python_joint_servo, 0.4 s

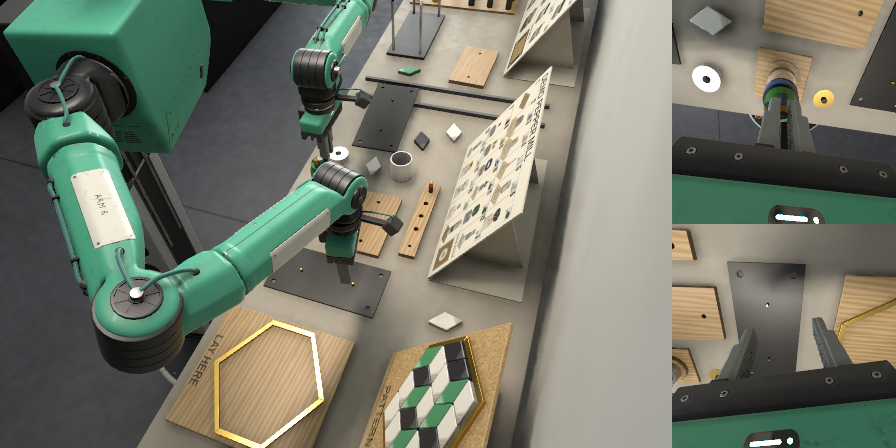R joints 83 55 -100 117 -101 78 -117, 499 -255 130, 0 0 -100, 0 -100 0, 60. L joints 73 22 -86 121 75 -96 85, 409 13 166, 0 0 -100, -21 -98 0, 9. Torso joints 773. Base. Camera 661 -842 975, -18 62 -77, 98 17 -10
right.servo_j([1.457, 0.961, -1.750, 2.035, -1.755, 1.357, -2.045])
right.gripper.move(0.060)
left.servo_j([1.270, 0.385, -1.497, 2.106, 1.307, -1.676, 1.487])
left.gripper.move(0.009)
torso.move(0.773)
base.move(0.000, 0.000, 0.000)

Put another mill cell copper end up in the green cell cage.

left.servo_j([1.269, 0.385, -1.515, 2.100, 1.296, -1.660, 1.485])
left.gripper.move(0.000)
